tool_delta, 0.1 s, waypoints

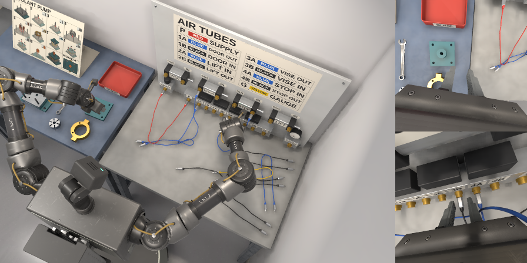R 256 1615 831, 24 84 49, 90 0 -44, 28. L -375 1491 844, 20 94 29, 82 0 -57, 28. Base. Camera 1692, 4 90 44, 100 -5 0

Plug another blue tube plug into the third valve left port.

R497497448500500499501 L500500501499501499500 B500500500
